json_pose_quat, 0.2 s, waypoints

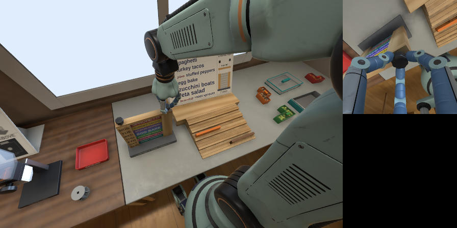R 345 53 276, 1 0 -100, -93 -38 -1, 23, tips 0 -20 147, 18 9 147, -15 9 146. Base. Camera 39 178 692, 52 -25 -82, -43 -90 0
{"arm": {"position": [0.345, 0.053, 0.276], "rotation": [0.003, -0.830, 0.558, -0.005], "gripper": 0.023, "thumb": [0.000, -0.020, 0.147], "index": [0.018, 0.009, 0.147], "middle": [-0.015, 0.009, 0.146]}, "base": [0.000, 0.000, 0.000]}

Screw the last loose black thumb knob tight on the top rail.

{"arm": {"position": [0.345, 0.054, 0.276], "rotation": [0.002, -0.830, 0.557, -0.004], "gripper": 0.025, "thumb": [0.000, -0.022, 0.147], "index": [0.020, 0.010, 0.147], "middle": [-0.016, 0.011, 0.146]}}
